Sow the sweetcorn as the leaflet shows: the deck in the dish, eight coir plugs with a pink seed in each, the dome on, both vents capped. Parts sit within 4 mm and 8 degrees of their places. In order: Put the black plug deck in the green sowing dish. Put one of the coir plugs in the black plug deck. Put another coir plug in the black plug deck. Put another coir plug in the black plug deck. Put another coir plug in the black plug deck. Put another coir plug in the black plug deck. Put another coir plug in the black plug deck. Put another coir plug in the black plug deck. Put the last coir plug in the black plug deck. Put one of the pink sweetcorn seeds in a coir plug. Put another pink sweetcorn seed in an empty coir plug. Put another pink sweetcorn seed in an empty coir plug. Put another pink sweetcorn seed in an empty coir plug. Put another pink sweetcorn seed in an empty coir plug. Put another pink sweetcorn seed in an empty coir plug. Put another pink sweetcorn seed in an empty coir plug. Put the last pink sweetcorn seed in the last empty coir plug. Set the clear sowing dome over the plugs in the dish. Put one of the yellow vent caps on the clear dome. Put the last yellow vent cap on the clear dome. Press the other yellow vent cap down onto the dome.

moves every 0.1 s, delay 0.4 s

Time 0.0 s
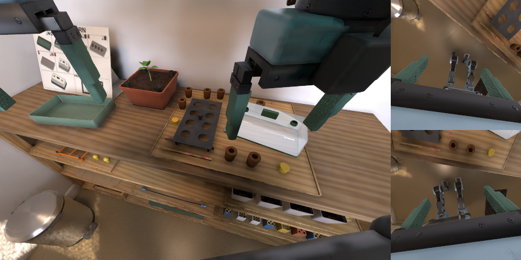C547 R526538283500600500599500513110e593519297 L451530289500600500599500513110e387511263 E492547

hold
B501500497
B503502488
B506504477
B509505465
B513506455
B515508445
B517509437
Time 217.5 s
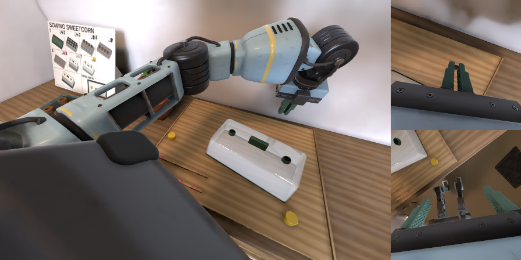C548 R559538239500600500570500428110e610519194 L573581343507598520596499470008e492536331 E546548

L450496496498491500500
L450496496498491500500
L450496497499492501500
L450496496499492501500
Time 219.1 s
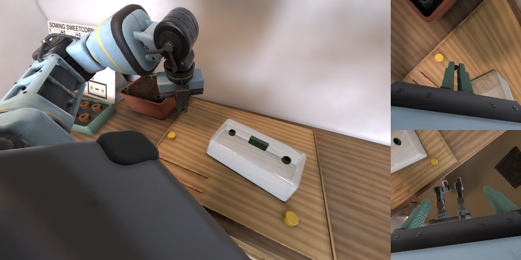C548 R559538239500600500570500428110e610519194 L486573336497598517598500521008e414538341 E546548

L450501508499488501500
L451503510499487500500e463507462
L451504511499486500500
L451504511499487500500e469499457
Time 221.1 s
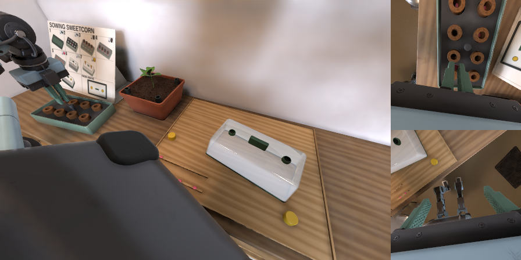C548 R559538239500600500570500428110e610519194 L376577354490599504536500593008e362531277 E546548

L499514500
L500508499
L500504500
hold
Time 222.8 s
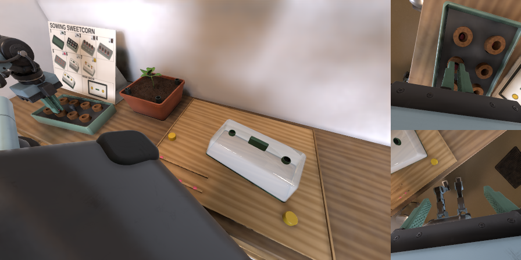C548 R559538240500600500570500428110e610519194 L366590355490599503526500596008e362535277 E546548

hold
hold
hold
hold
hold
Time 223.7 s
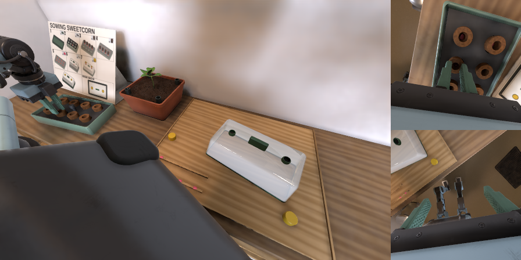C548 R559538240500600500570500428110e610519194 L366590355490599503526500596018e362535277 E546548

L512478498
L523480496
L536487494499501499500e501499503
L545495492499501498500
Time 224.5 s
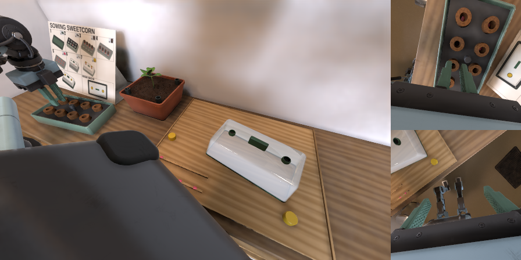C548 R559538240500600500570500428110e610519194 L378578353490599503527500596018e362532278 E546548

L548499492499501499500e505502520
L548499492499501498500
L548498492500501498500
L548499490500501498500
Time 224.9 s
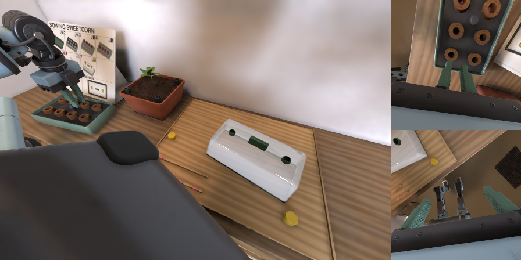C548 R559538239500600500570500428110e610519194 L399577350493600503528500596018e363532282 E546548

L548500491499501498500e512505531
L548501492499501498500
L549502492499502499500
L549502491499502499504
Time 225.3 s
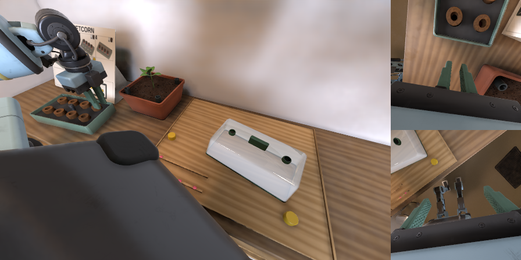C548 R559538239500600500570500428110e609519194 L420576346494600502530500596018e366532292 E546548

L549502489500502498500
L548502487
L548502487499501499500
L547503488499502499500
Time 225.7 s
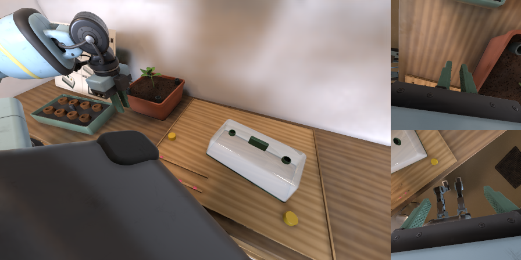C548 R559538240500600500570500428110e610519194 L441577342496600501532500595018e373534307 E546548

L543503489
L538502489500501498503
L530500492500501498500
L523500494500501499497
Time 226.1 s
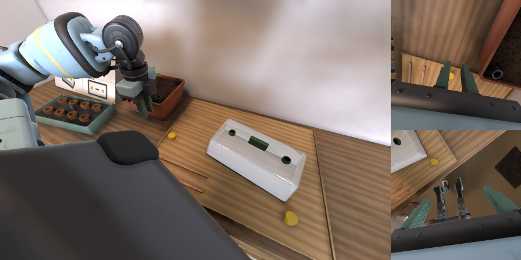C548 R559538240500600500570500428110e610519194 L462578337498600501534500594022e386538323 E546548

L516500496
L510500497
L505500499e503497502
hold
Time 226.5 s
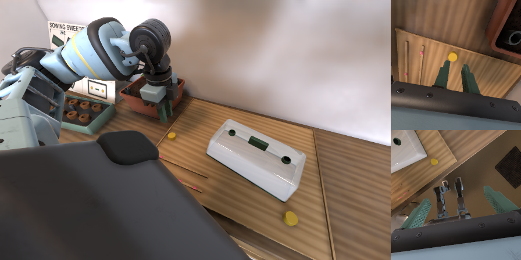C548 R559538240500600500570500428110e610519194 L477579333499600501535500594025e401543335 E546548

hold
L499500500499501500503
hold
L500500500500500500497
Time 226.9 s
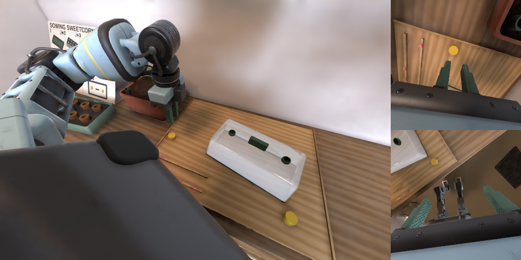C548 R559538240500600500570500428110e610520194 L481579332500600501536499593022e407544338 E546548

hold
hold
hold
B496498500
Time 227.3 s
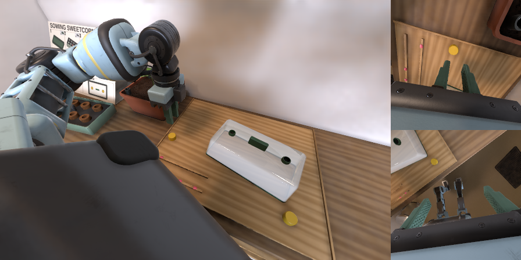C548 R559539240500600500570500428110e610520194 L481579332500600500536500593025e406544338 E546548

B485494500
L499499498500500500503 B470488500
L498498496 B458484500
L498498496501500500497 B455482500
B459484500
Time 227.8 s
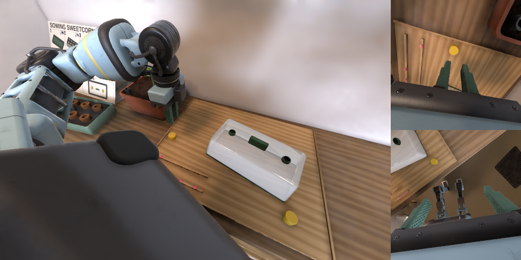C548 R559539239500600500570500428110e610519194 L481579332500600500536500593022e406544338 E546548

L501501502 B471488500
B487495500
hold
hold
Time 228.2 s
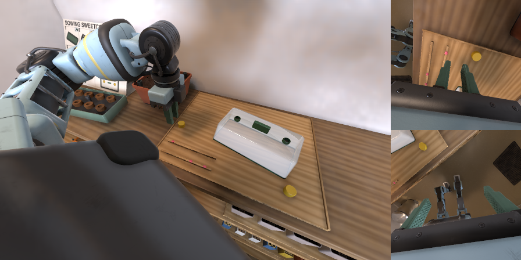C548 R559538240500600500570500428110e611520197 L481579332500600501536500593020e408544341 E546548

hold
hold
hold
hold
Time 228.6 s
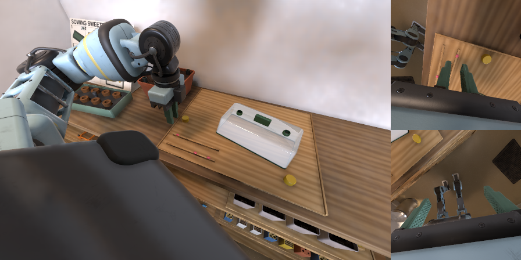C548 R559539240500600500570500428110e610519194 L481579332499600500536500593021e406544337 E546548

hold
L500502500
L501505499
L502511500500501500500
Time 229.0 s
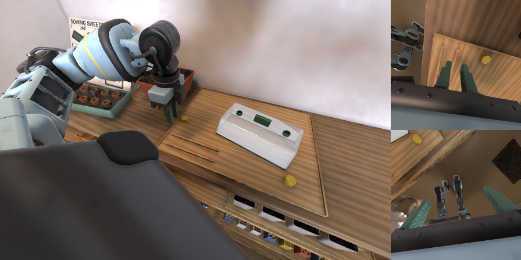C548 R559538240500600500570500428110e610520194 L481579332499600500536500593021e407544338 E546548

L502516500
L502521500500501500500
L503524500500502500500
L502525500
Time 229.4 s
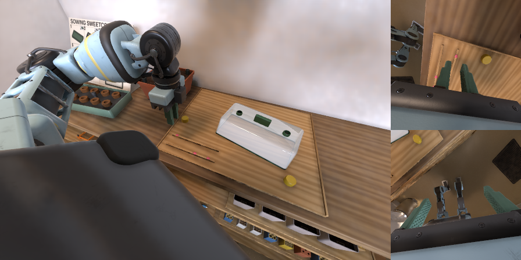C548 R559538240500600500570500428110e610520194 L481581332499600500536500593021e407544338 E546548

L501524500
L501521500
L501517500
L501512500
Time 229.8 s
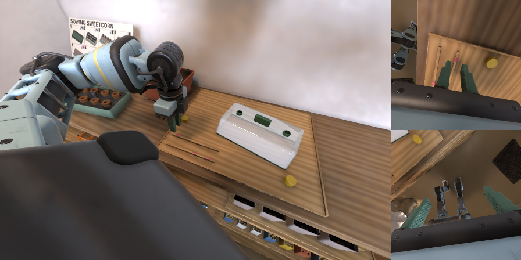C548 R559538240500600500570500428110e610520194 L482590332499600500539500592021e406546338 E546548

L500508500
L500504500
hold
L500500500
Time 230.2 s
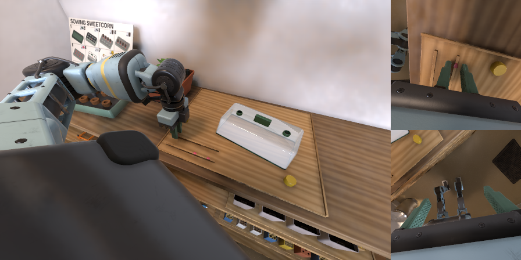C548 R559538240500600500570500428110e610520194 L482599332499600500539500592021e406549337 E546548

hold
hold
L499499500
L499498500500500500497
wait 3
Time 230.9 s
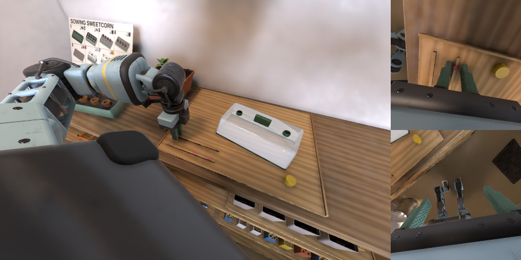C548 R559538240500600500570500428110e610520194 L482600332499600500539500592021e406549337 E546548

hold
hold
L500500500500500500497
hold
L500500500500500500497
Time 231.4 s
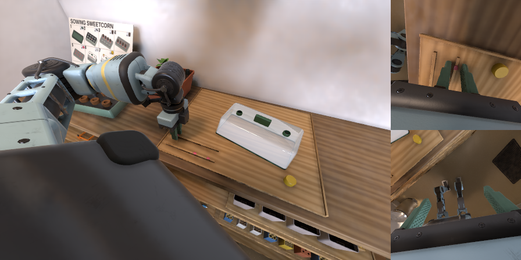C548 R559538240500600500570500428110e610520194 L482600332499600500539500592020e406549337 E546548

hold
L500500500500500500497
hold
L500500500500500500497
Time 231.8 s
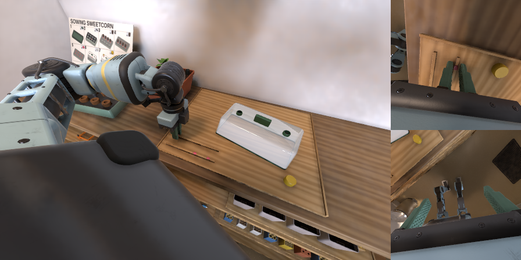C548 R559538240500600500570500428110e610520194 L482600332499600500539500592015e406549337 E546548

hold
hold
hold
L500497500
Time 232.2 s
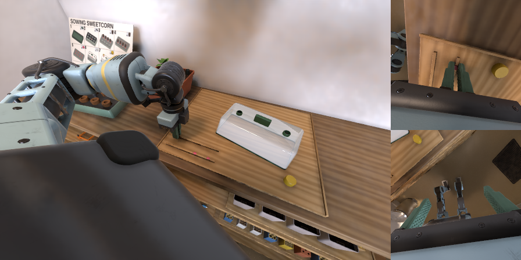C548 R559538240500600500570500428110e610520194 L482600332499600500539500592008e406549337 E546548

L500493500
L500486500
L500479500
L497471502
L492467505
L480470512500499500500
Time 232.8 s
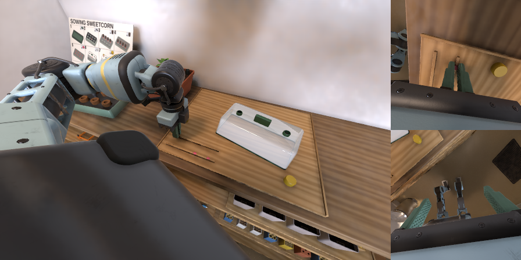C548 R559538240500600500570500428110e610520194 L482598332499600500539500592008e406549337 E546548

L469477518500498500500
L462485524500498500500
L459491527500498500500
L459495528500497500500
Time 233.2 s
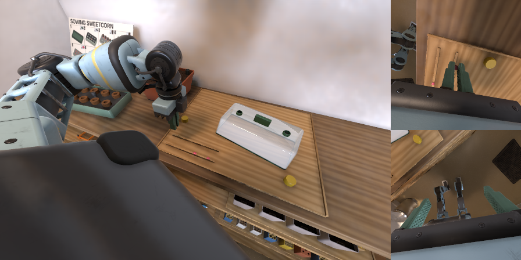C548 R559539240500600500570500428110e610520194 L481587333500600500538500592008e405546337 E546548

L458496527
L458497526500498500500e476493476
L458498525
L458499527500498500500
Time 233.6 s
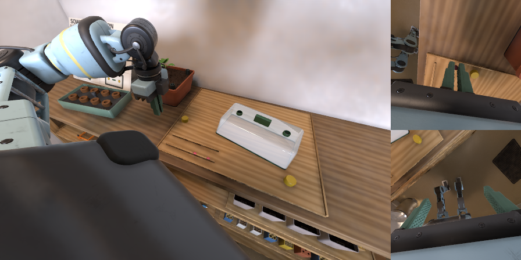C548 R559538240500600500570500428110e610520194 L466579343500600500536500593008e391540328 E546548

L459500528500498501500
L459501528
L459502528500499500500
L460502529500498500500e496500494
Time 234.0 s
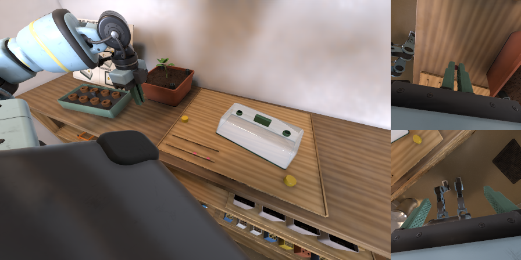C548 R559538240500600500570500428110e610520194 L447578354500600500533500594008e381536317 E546548

L460501530
L460500529501499501500
L460500527501498501500
L461500527
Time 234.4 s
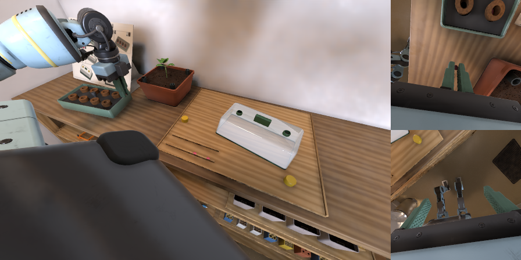C548 R559538240500600500570500428110e610520194 L429578366500600499531500595008e376534311 E546548

L462502527500499500500e505505508
L466507525500499500500
L473513520
L483518512501499501500
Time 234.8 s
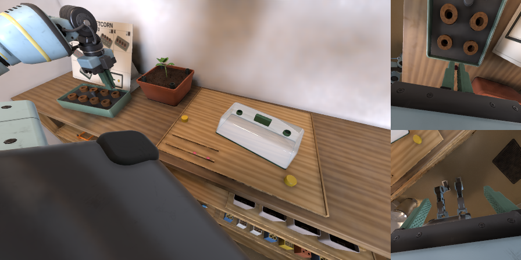C548 R559538239500600500570500428110e610519194 L410578380500600500528500596008e376533312 E546548

L491519507
L497516503
L500511501500500500500
L501505501
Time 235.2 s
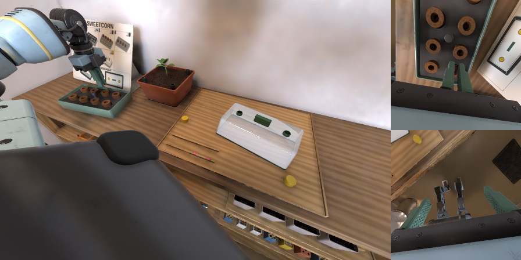C548 R559539240500600500570500428110e610520194 L397582389500600499527501596008e379535315 E546548

hold
L500500500
hold
hold
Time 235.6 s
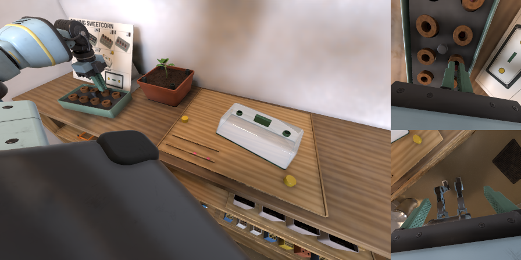C548 R559539240500600500570500428110e610520194 L395588391500600500526500596008e379536315 E546548

L500501500
L500502500
L500503500
L500503500
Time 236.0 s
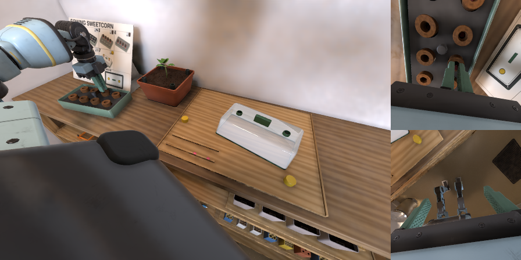C548 R559539240500600500570500428110e610520194 L395589391500600500526500596008e379536315 E546548

L500502500
L500502500
hold
hold
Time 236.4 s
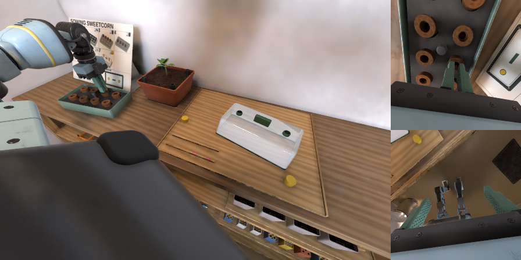C548 R559539240500600500570500428110e610520194 L395590391500600500526500596008e379536315 E546548

hold
L500500500500500500510
hold
hold
hold
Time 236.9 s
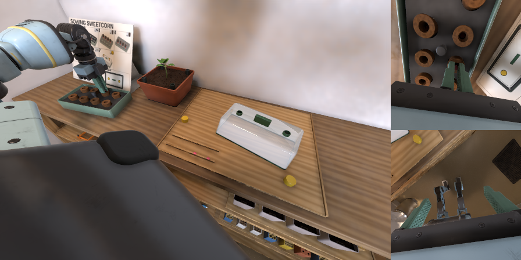C548 R559539240500600500570500428110e610520194 L395590391500600500526500596008e379536315 E546548

hold
hold
L499497500
L499492500
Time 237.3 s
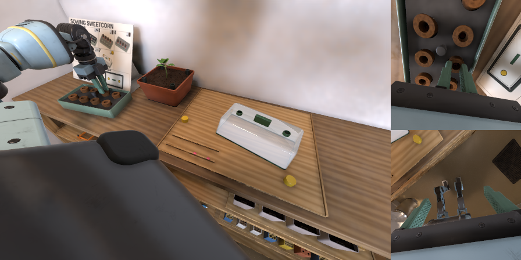C548 R559539240500600500570500428110e610520194 L395590391500600500526500596018e379536315 E546548

L500485500
L503480498
L511480491
L519483483500501500504e494499492
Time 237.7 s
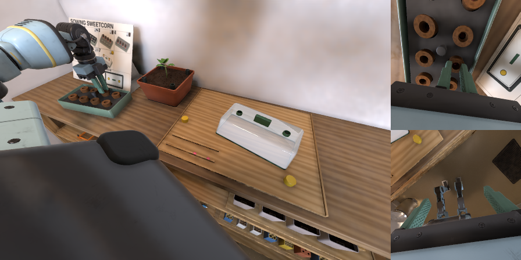C548 R559539240500600500570500428110e610520194 L395589391500600500526500596018e379536315 E546548

L528490476500502500500
L535496471500502500497
L538499468
L540499467499502500500e495500493
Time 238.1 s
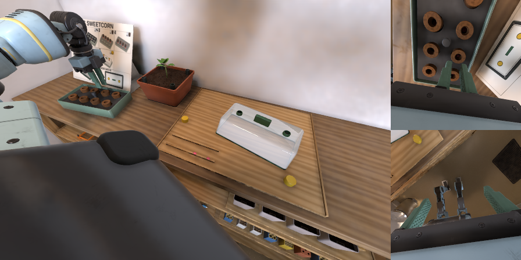C548 R559539240500600500570500428110e610520194 L398581388500600500527500596018e378535314 E546548

L540499467499502499500
L540499468500502499500
L539500468
L539499469499502500500
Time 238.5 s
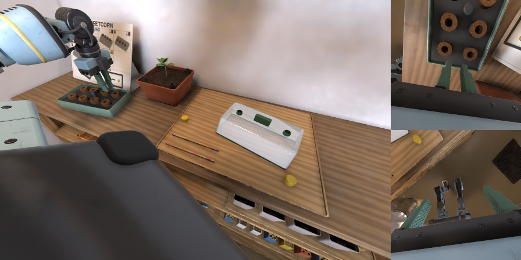C548 R559538239500600500570500428110e610519194 L412579375499600501529500596019e375533309 E546548

L540499469499502499505e506505510
L541499469499502499500
L541500470499502500497
L541501470499502500500
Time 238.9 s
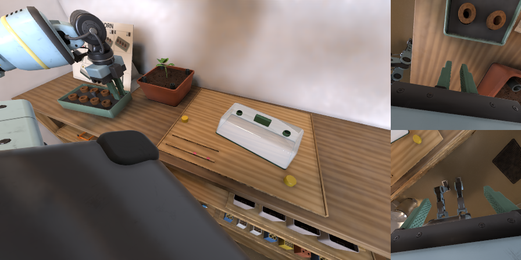C548 R559538240500600500570500428110e610520194 L430579362500600501532499595019e374533308 E546548

L541502471500502499500
L541503472500502500500
L541503472500502500500
L541503472499502500500
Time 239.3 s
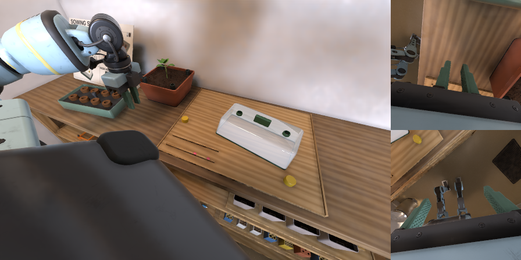C548 R559539240500600500570500428110e610520194 L447579348499600500535500594021e378535314 E546548

L541504472499502499500
L542504472500502499500
L541503472500502500500e549512528
L541502472500502500500
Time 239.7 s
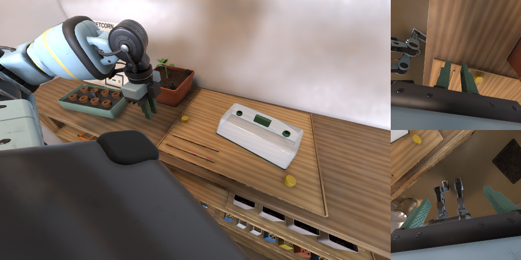C548 R559539240500600500570500428110e610520194 L465580336499600501537500593021e388539325 E546548

L541502473500502500500
L538505474499502500500
L530514480
L521525485500501499500
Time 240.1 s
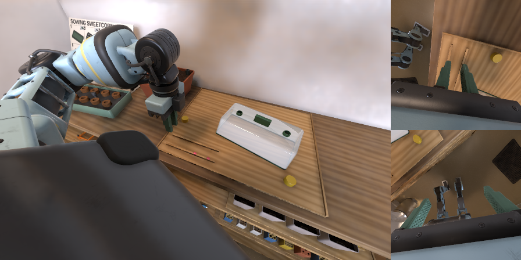C548 R559539240500600500570500428110e610519194 L483581324500600500540500592021e407545338 E546548

L511529491500501499500e509511500
L503527497
L499522500
L499518500
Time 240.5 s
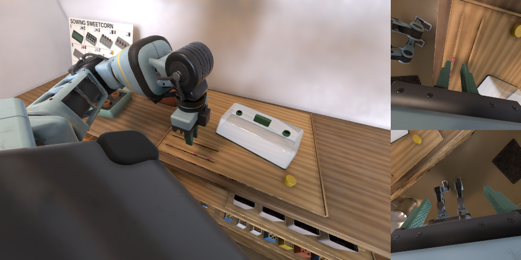C548 R559538240500600500570500428110e610519194 L497585314499600500542500591021e428549345 E546548

L500513500
L500509500
L500505501
hold
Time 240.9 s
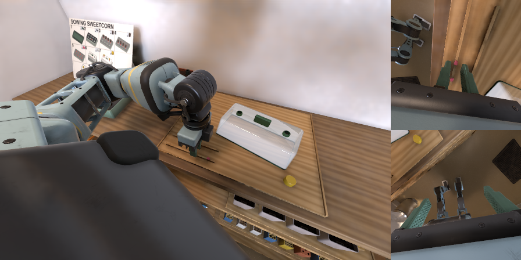C548 R559539240500600500570500428110e610520194 L499597313500600500543500590021e430555345 E546548

hold
hold
L500499499
L500499499500500500497
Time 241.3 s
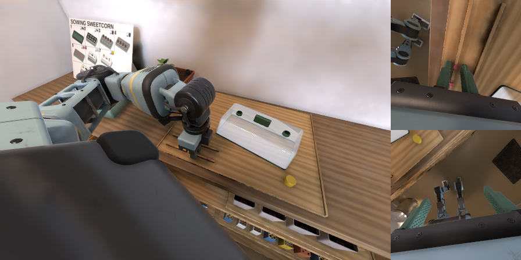C548 R559539240500600500570500428110e610520194 L499600313500600500543500591021e429556344 E546548

L500499500
L500499500500500500497
hold
L500500500500500500497
hold
L500500500500500500497
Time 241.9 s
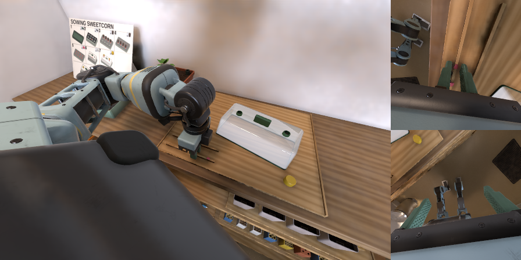C548 R559539240500600500570500428110e610520194 L499600313500600500543500590018e429556344 E546548

hold
L500500500500500500497
hold
hold
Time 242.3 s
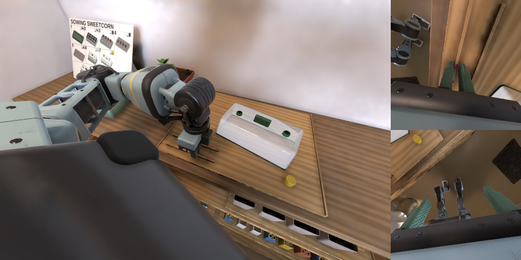C548 R559539240500600500570500428110e610520194 L499600313500600500543500590012e429556344 E546548

hold
L499497500
L499492500
L500485500
L500479500
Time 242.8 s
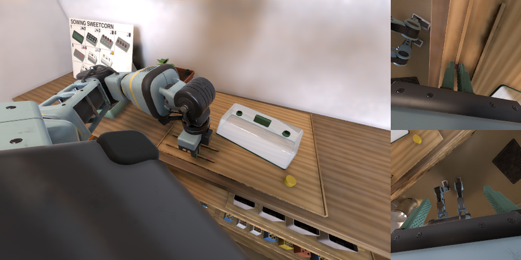C548 R559539240500600500570500428110e610520194 L499600313500600500543500590008e429556344 E546548

L497472502
L493467506
L483471515500499501500
L473479523500498501500
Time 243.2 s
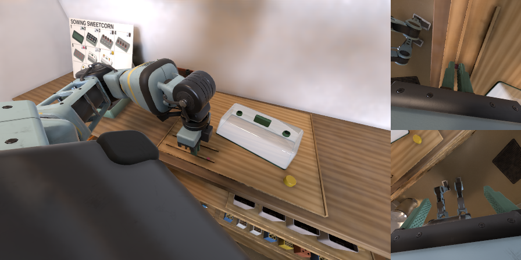C548 R559539240500600500570500428110e610520194 L499595313500600500543500590008e430555344 E546548

L466488528500498500500
L464494529500498500500
L463496531500497500500
L462496532
